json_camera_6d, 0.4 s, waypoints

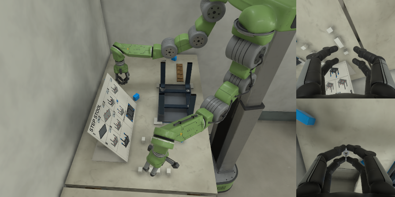R -172 -118 1451, 4 70 71, 100 -8 3, 0, tips 18 -5 146, 18 9 146, -18 7 146, -18 -6 146. L 29 296 930, -10 63 77, -58 59 -56, 37, tips 18 26 146, 18 -27 146, -18 -26 146, -18 27 146. Base. Camera 1874, -4 -70 -71
{"right": {"position": [-0.172, -0.118, 1.451], "rotation": [-0.077, -0.707, 0.703, 0.996, -0.081, 0.028], "gripper": 0.000, "thumb": [0.018, -0.005, 0.146], "index": [0.018, 0.009, 0.146], "middle": [-0.018, 0.007, 0.146], "ring": [-0.018, -0.006, 0.146]}, "left": {"position": [0.029, 0.296, 0.930], "rotation": [0.805, 0.507, -0.308, -0.584, 0.589, -0.558], "gripper": 0.037, "thumb": [0.018, 0.026, 0.146], "index": [0.018, -0.027, 0.146], "middle": [-0.018, -0.026, 0.146], "ring": [-0.018, 0.027, 0.146]}, "base": [0.000, 0.000, 0.000]}

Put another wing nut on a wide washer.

{"right": {"position": [-0.170, -0.118, 1.448], "rotation": [-0.068, -0.704, 0.707, 0.997, -0.075, 0.021], "gripper": 0.000, "thumb": [0.018, 0.006, 0.141], "index": [0.018, -0.007, 0.137], "middle": [-0.018, -0.011, 0.137], "ring": [-0.018, 0.012, 0.137]}, "left": {"position": [0.031, 0.298, 0.928], "rotation": [0.806, 0.507, -0.307, -0.584, 0.591, -0.556], "gripper": 0.037, "thumb": [0.018, 0.026, 0.146], "index": [0.018, -0.027, 0.146], "middle": [-0.018, -0.026, 0.146], "ring": [-0.018, 0.027, 0.146]}, "base": [-0.072, 0.047, -0.175]}
